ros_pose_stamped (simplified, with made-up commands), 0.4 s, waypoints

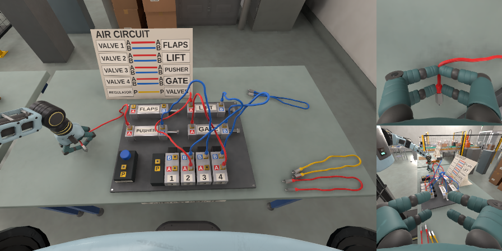R 370 -460 1183, 23 94 -26, 97 -23 0, 25, tips 19 -21 109, 19 21 109, -19 21 109, -19 -21 109. L 446 427 840, 7 6 -100, 67 -74 0, 0, tips 19 6 109, 19 -7 109, -19 -11 107, -19 10 107. Base. Head 0 57. Camera 123 -1 1478, 54 0 -84, 0 -100 0
right_pose: {position: {x: 0.3699, y: -0.4602, z: 1.1832}, orientation: {x: -0.624, y: -0.490, z: -0.477, w: 0.377}}
right_gripper: {position: 0.0255}
right_thumb: {thumb_x: 0.0186, thumb_y: -0.0207, thumb_z: 0.1091}
right_index: {index_x: 0.0186, index_y: 0.0210, index_z: 0.1091}
right_middle: {middle_x: -0.0186, middle_y: 0.0212, middle_z: 0.1091}
right_ring: {ring_x: -0.0186, ring_y: -0.0210, ring_z: 0.1094}
left_pose: {position: {x: 0.4455, y: 0.4266, z: 0.8399}, orientation: {x: -0.932, y: -0.360, z: -0.041, w: 0.015}}
left_gripper: {position: 0.0000}
left_thumb: {thumb_x: 0.0186, thumb_y: 0.0061, thumb_z: 0.1091}
left_index: {index_x: 0.0186, index_y: -0.0071, index_z: 0.1094}
left_middle: {middle_x: -0.0186, middle_y: -0.0109, middle_z: 0.1071}
left_ring: {ring_x: -0.0186, ring_y: 0.0103, ring_z: 0.1071}
base: {forward: 0.0000, left: 0.0000, turn_left: 0.000}
head: {pan: 0.000, tilt: 0.997}

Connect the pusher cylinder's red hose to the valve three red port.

right_pose: {position: {x: 0.3695, y: -0.4602, z: 1.1832}, orientation: {x: -0.624, y: -0.491, z: -0.477, w: 0.377}}
right_gripper: {position: 0.0259}
right_thumb: {thumb_x: 0.0186, thumb_y: -0.0207, thumb_z: 0.1092}
right_index: {index_x: 0.0186, index_y: 0.0217, index_z: 0.1087}
right_middle: {middle_x: -0.0186, middle_y: 0.0220, middle_z: 0.1094}
right_ring: {ring_x: -0.0186, ring_y: -0.0221, ring_z: 0.1093}
left_pose: {position: {x: 0.4602, y: 0.4089, z: 0.9853}, orientation: {x: -0.983, y: -0.141, z: -0.115, w: -0.017}}
left_gripper: {position: 0.0003}
left_thumb: {thumb_x: 0.0186, thumb_y: -0.0036, thumb_z: 0.1010}
left_index: {index_x: 0.0186, index_y: 0.0068, index_z: 0.0971}
left_middle: {middle_x: -0.0186, middle_y: 0.0001, middle_z: 0.0991}
left_ring: {ring_x: -0.0186, ring_y: -0.0008, ring_z: 0.0988}
base: {forward: 0.0001, left: 0.0002, turn_left: 0.000}
head: {pan: -0.002, tilt: 0.996}
